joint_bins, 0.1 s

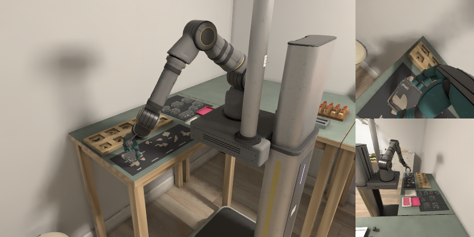R joints -72 44 1 103 117 -43 -53, 290 388 53, 2 -2 -100, 100 -5 2, 51, tips 12 7 104, 18 71 106, 3 71 105. Torso joints 594. Base. Camera -387 836 584, 62 -65 -44, -73 -69 -2

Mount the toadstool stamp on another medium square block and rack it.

127 132 127 127 126 130 131 116 128 128 128 128 128 128 128 128 128 128 128 128 128
